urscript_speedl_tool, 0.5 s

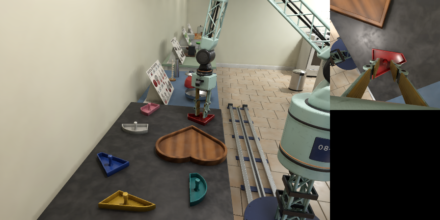R 227 592 1265, 1 100 0, -74 1 67, 42. Base. Camera 646, 1 42 91, 100 -1 0

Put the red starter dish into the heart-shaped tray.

speedl(in_tool([-0.001, 0.000, 0.007, 0.00, 0.00, 0.01]), a=5)
rq_move(251)
set_base([0.000, 0.000, 0.000])
